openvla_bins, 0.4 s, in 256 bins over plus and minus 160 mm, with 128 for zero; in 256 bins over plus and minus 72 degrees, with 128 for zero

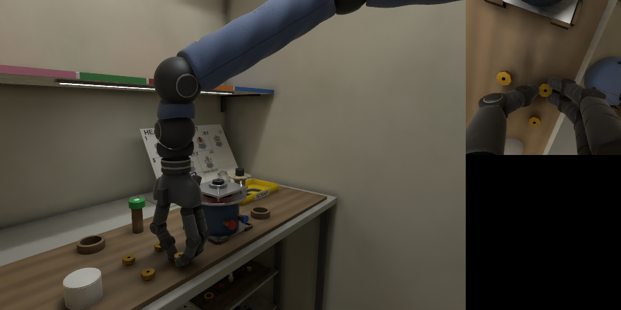R -117 210 592, -1 99 17, 88 9 -47, 13, tips 0 -18 175, 15 17 178, -15 17 178. Base. Camera 344, 1 -99 -17

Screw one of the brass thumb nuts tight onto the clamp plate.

130 85 122 129 102 123 0 128 128 128 128 128 128 128 128 128 128 128 128
